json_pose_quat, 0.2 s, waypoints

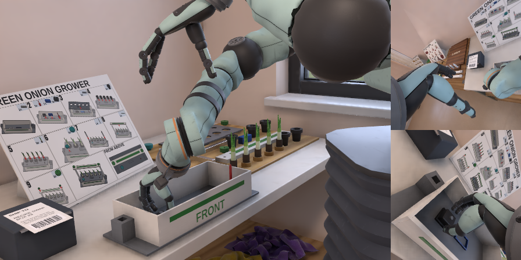R 512 -39 38, -13 -14 -98, 73 -68 0, 39, tips 13 14 105, 20 64 105, 6 65 106. L 458 117 334, 0 0 -100, -100 0 0, 81, tips 13 10 103, 18 -89 104, 3 -90 105. Base. Camera 454 818 421, -2 -97 -25, -100 3 -5
{"right": {"position": [0.512, -0.039, 0.038], "rotation": [0.039, 0.913, 0.397, -0.087], "gripper": 0.039, "thumb": [0.013, 0.014, 0.105], "index": [0.020, 0.064, 0.105], "middle": [0.006, 0.065, 0.106]}, "left": {"position": [0.458, 0.117, 0.334], "rotation": [0.001, 0.707, -0.707, 0.000], "gripper": 0.081, "thumb": [0.013, 0.010, 0.103], "index": [0.018, -0.089, 0.104], "middle": [0.003, -0.090, 0.105]}, "base": [0.000, 0.000, 0.000]}

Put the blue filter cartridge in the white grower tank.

{"right": {"position": [0.512, -0.040, 0.069], "rotation": [0.012, 0.907, 0.403, -0.122], "gripper": 0.048, "thumb": [0.013, 0.007, 0.105], "index": [0.020, 0.071, 0.105], "middle": [0.006, 0.071, 0.106]}, "left": {"position": [0.457, 0.116, 0.334], "rotation": [0.001, 0.707, -0.707, -0.001]}}
